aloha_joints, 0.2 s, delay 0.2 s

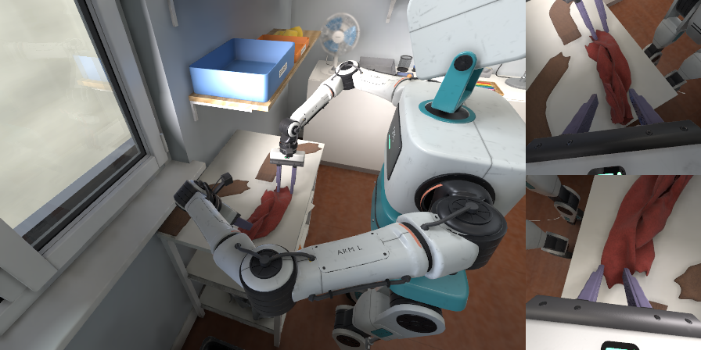R joints 87 43 -113 99 -85 55 -46, 438 -155 800, -4 25 -97, 99 14 0, 42. L joints 81 33 -91 68 -63 75 -83, 519 109 885, -20 -49 -85, -93 37 0, 70. Torso joints 374. Base. Camera 254 578 1545, 27 -70 -66, -94 -34 -2
[1.408, 0.572, -1.597, 1.186, -1.094, 1.311, -1.448, 0.55, 1.511, 0.756, -1.970, 1.734, -1.488, 0.958, -0.804, 0.33, 0.374, 0.000, 0.000, 0.000]

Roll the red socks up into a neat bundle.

[1.407, 0.571, -1.597, 1.185, -1.094, 1.312, -1.448, 0.55, 1.500, 0.751, -1.972, 1.724, -1.493, 0.949, -0.808, 0.17, 0.374, 0.000, 0.000, 0.000]
